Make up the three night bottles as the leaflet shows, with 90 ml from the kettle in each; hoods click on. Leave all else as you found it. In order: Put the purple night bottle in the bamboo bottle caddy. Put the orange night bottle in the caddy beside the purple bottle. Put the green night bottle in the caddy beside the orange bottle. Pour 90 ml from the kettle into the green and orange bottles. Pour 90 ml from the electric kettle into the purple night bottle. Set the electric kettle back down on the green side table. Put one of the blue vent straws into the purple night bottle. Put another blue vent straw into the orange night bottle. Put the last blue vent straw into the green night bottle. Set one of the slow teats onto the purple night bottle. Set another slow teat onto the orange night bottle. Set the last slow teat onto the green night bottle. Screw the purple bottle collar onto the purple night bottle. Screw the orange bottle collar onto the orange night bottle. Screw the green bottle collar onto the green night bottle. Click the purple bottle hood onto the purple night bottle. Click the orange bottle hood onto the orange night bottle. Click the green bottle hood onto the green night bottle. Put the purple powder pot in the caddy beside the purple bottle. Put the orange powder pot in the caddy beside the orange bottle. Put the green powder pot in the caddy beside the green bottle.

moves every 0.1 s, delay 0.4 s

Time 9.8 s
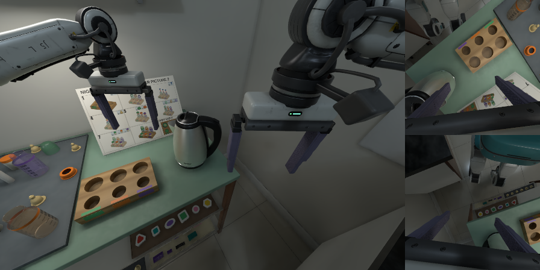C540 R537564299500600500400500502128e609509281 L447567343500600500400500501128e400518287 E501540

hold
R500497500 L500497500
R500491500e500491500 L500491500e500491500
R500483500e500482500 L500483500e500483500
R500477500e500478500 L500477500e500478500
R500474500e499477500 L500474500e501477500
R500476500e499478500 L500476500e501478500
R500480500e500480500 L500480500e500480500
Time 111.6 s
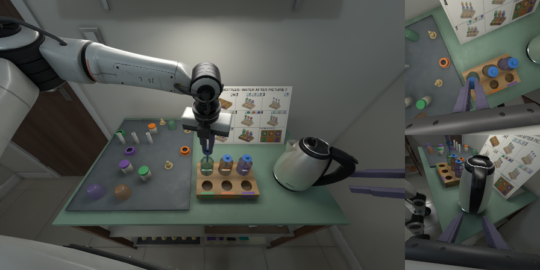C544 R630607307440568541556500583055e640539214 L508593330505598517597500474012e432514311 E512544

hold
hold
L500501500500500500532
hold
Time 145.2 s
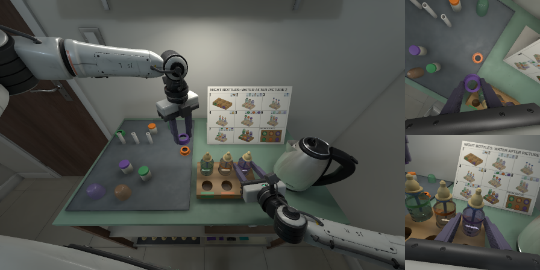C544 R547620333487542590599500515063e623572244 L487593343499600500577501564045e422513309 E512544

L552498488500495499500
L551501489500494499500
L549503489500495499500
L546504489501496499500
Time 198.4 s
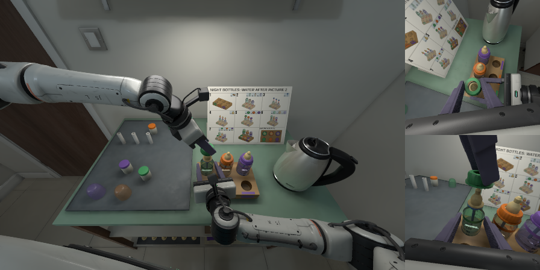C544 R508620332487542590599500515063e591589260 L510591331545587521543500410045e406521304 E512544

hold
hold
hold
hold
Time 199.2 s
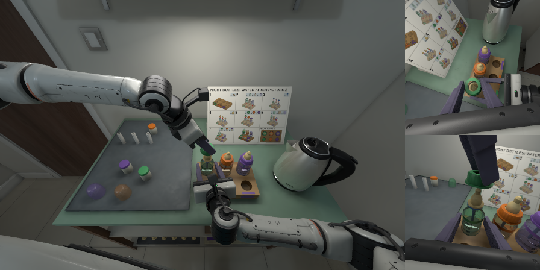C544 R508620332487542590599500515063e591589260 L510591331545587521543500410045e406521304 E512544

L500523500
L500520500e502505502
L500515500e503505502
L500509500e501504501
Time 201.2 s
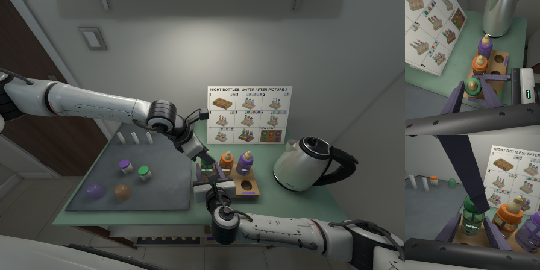C544 R508620332487542590599500515063e591589260 L510604330545587521543500410045e408526306 E512544

hold
hold
L499500500499500503500
R500500500500500500493 L498500500496500509500
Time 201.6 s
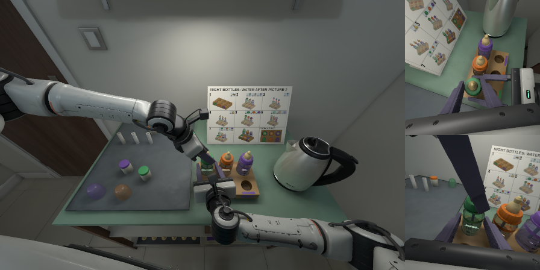C544 R508620332487542590599500515059e591589260 L510604330545587521543500410056e408526306 E512544

R500500500500500500504 L498501499492495516500
L498502499488486521500
L498503499485474521500
L498503498484462518500
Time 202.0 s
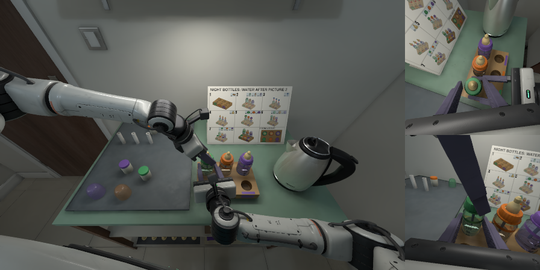C544 R508620332487542590599500515054e591589261 L510604330543588521543500410057e409526306 E512544

L498503498487453513500e539495505
L499502499493449506500
L499500500498448501500
L499500500500450500500
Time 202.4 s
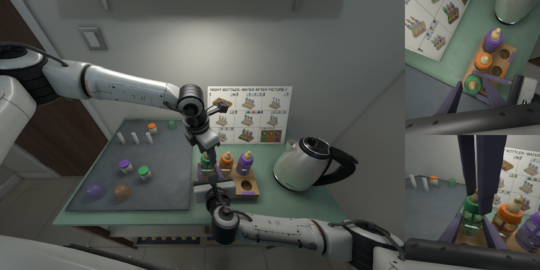C544 R508620332487542590599500514054e591589261 L509605330514599510562499421057e428520312 E512544

L500500500501452500500
L501500500501453500500e503491498
L500500500500451500500
L500500500500448500500
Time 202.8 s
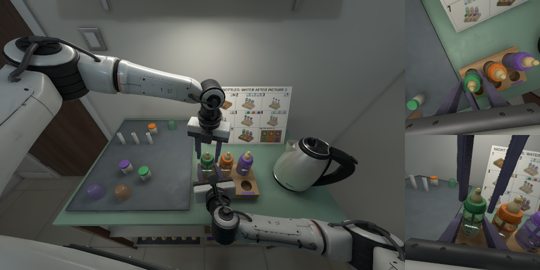C544 R508620332487542590599500515054e591589260 L509606330500600500599500486057e438519313 E512544

L500500500500448500500
L500500500500450500500
L500500501500463500500
L500500500500483500500
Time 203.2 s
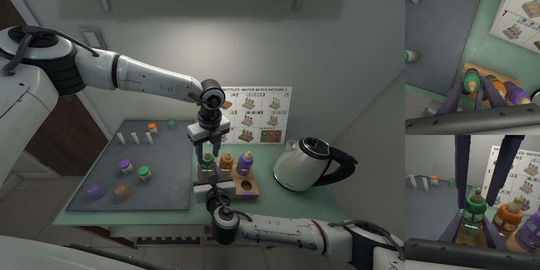C544 R508620332487542590599500515054e591589260 L509606330500600500582500557057e439515312 E512544

hold
hold
hold
hold
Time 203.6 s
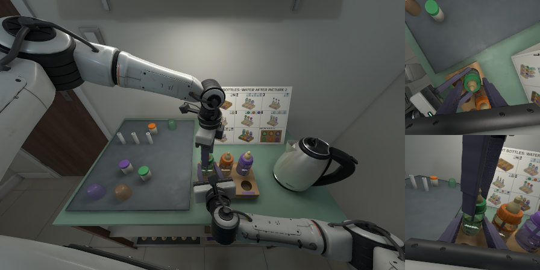C544 R508620332487542590599500514054e591589260 L509606330500600500525500597057e441513312 E512544

hold
hold
hold
hold
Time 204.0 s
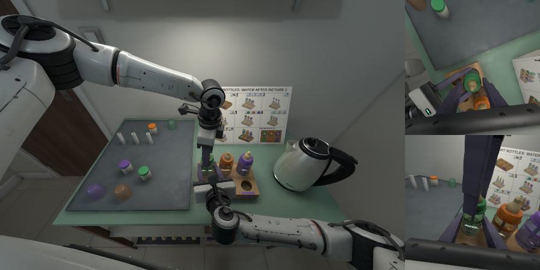C544 R508620332487542590599500514054e591589260 L509606330500600500522500598057e441513312 E512544

L500500500500500500482
hold
hold
hold
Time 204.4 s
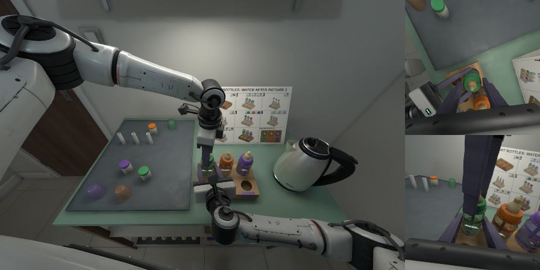C544 R508620332487542590599500514054e591589260 L509606330500600500522500598057e441513312 E512544

hold
hold
L500500501500508500500e500498499
L500500500500529500500
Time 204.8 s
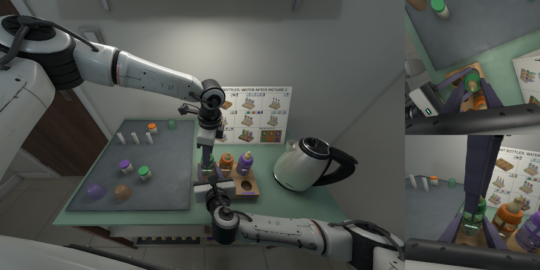C544 R508620332487542590599500514054e591589260 L509606329500600500522500598045e441513312 E512544

L500500500500546500500
L500500500500551499500
L500500500500552499500
L500500500500552500500
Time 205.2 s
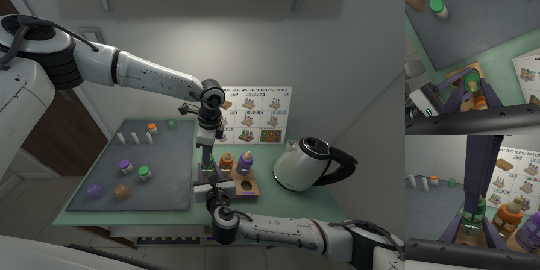C544 R508620332487542590599500514054e591589261 L509606330500600500527500596045e441513312 E512544

L500500500500552500500
L500500500500553500500e498504501
L500500500500553500500
L500500500500552500500
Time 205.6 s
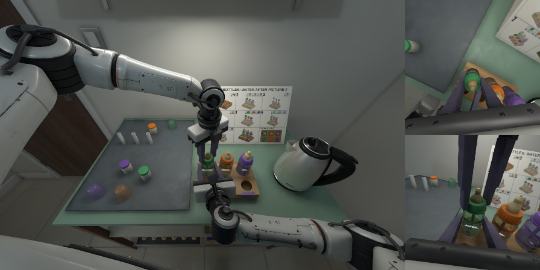C544 R508620332487542590599500514054e591589261 L508606329500600500585500552045e439516312 E512544

L500500500500552500500
L500500500500552500500
L500500500500552500500
L500500500500553500500e499502500
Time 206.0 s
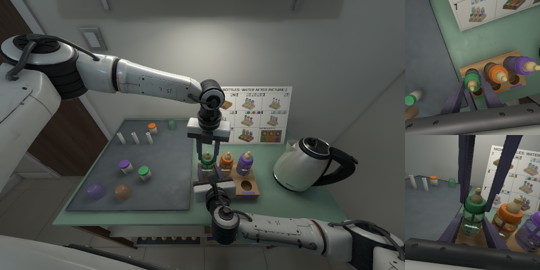C544 R508620332487542590599500514054e591589260 L508606329500600500599500484045e438519313 E512544

L500500500500553500500
L500500500500552500500
L500500500500552500500
L500500500500552500500
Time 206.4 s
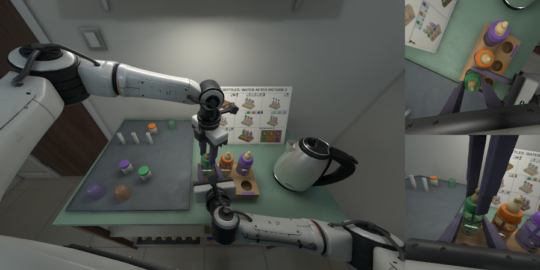C544 R508620332487542590599500514054e591589260 L508607329500600500558500418045e437522313 E512544

L500500500500552500500
L500500500500552500500
L500500500500553501500e500500500
L500500500500553500500
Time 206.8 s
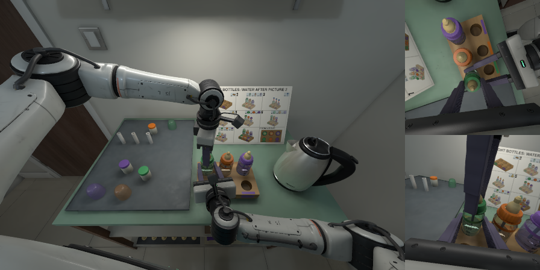C544 R508620332487542590599500514054e591589260 L508606329500600500471500404045e436523314 E512544

L500500500500552500500
L500500500500552500500
L500500500500552500500
L500500500500552500500
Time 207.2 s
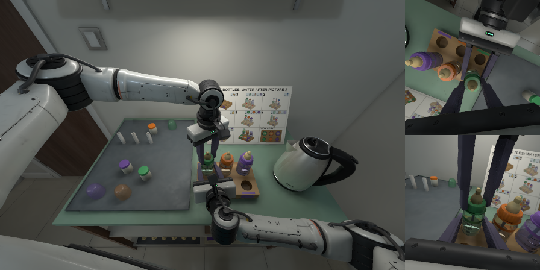C544 R508620332487542590599500514054e591589260 L508607329500600500411500454045e436525314 E512544

L500500500500553500500e500500500
L500500500500553500500
L500500500501544500500
L500500500501523500500
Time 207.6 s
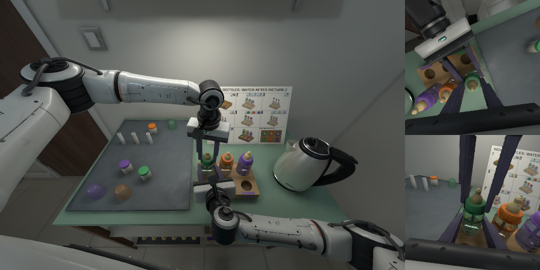C544 R508620332487542590599500514054e591589260 L508607330500600500405500532045e436527314 E512544

L500500500500507500500
hold
hold
hold
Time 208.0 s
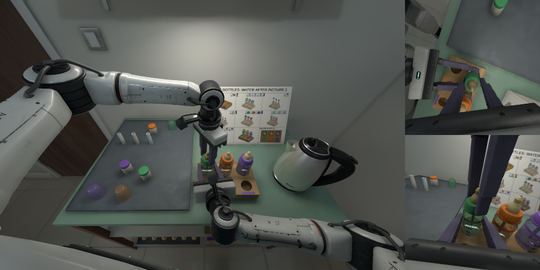C544 R508620332487542590599500514054e591589260 L509607330500600500453500588045e436528314 E512544

hold
hold
L499500500500500500512
hold
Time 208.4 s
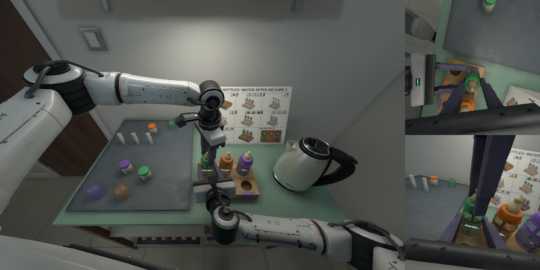C544 R508620332487542590599500514054e591589260 L509607330500600500459500591045e436528314 E512544

hold
L500500500
hold
hold
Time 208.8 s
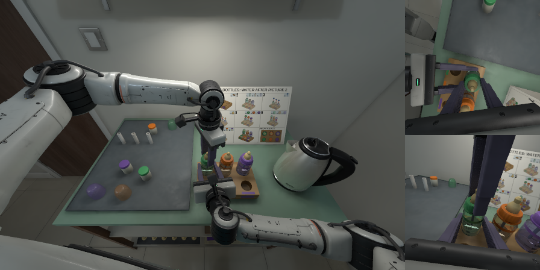C544 R508620332487542590599500514054e591589260 L508607330500600500459500591045e436528314 E512544

L500500500500492500500
L500500500500473500500
L500500500500456500500
L500500500500449500500e502496500
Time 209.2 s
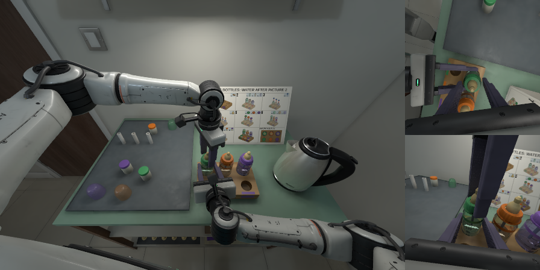C544 R508620332487542590599500514054e591589260 L508607330500600500459500591057e436528314 E512544

L500500500500447500500
L500500500500448500500
L500500500500449500500
L500499500500448500500e500493499
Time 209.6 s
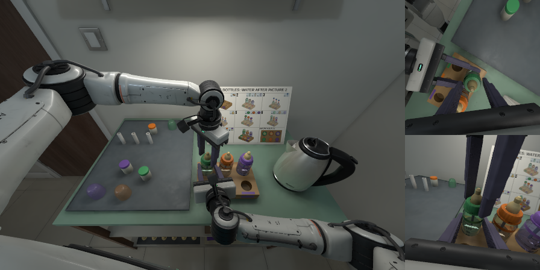C544 R508620332487542590599500514054e591589260 L508607330500600500428500569057e436528314 E512544

L500500500500447500500
L500500500500449500500
L500500500500450500500
L500500500500448500500
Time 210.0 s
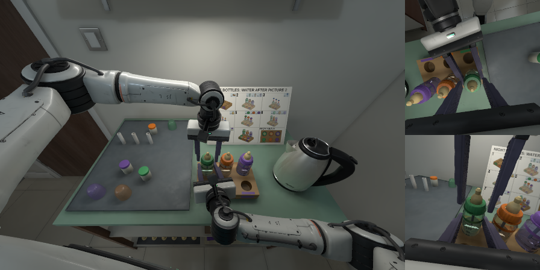C544 R508620332487542590599500514054e591589260 L508607330500600500400500496057e436527314 E512544

L500500500500447500500
L500500500500449500500
L500500500500458500500e501494499
L500500500500478500500
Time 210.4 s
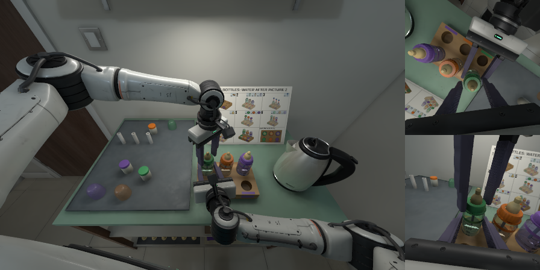C544 R508620332487542590599500514054e591589260 L508607330500600500433500426057e436525314 E512544

hold
hold
hold
hold
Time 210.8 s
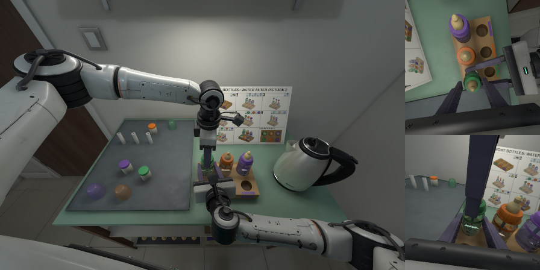C544 R508620332487542590599500514054e591589260 L508607330500600500501500400057e437523314 E512544

hold
hold
hold
L500500500500500500482
